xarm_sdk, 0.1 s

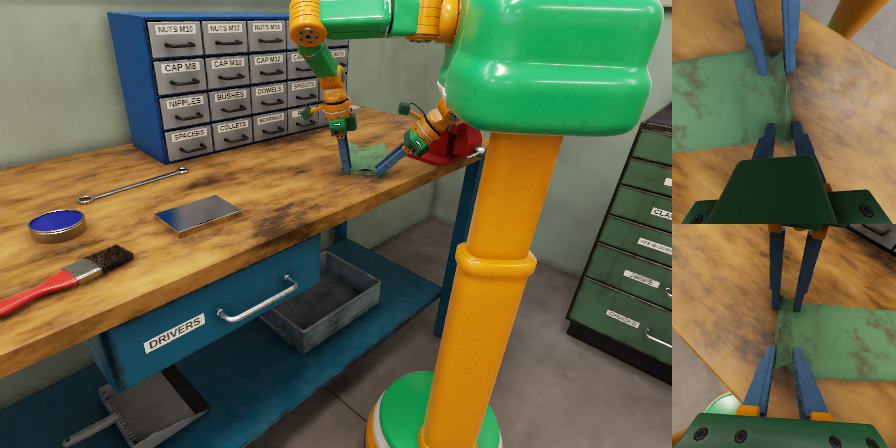R 211 218 896, 15 66 -73, 99 -14 7, 22. L 222 304 895, 2 -21 -98, -99 14 -5, 23. Camera -830 361 1293, 88 -3 -48, -1 -100 4
right.set_servo_cartesian([211.4, 217.8, 895.9, 174.3, -42.5, 86.0])
right.set_gripper_position(235)
left.set_servo_cartesian([221.5, 303.8, 895.3, -177.1, -11.7, -98.7])
left.set_gripper_position(243)

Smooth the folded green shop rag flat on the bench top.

right.set_servo_cartesian([213.3, 217.8, 894.5, 174.4, -42.2, 85.8])
right.set_gripper_position(226)
left.set_servo_cartesian([222.9, 304.4, 894.2, -177.2, -11.7, -98.7])
left.set_gripper_position(234)
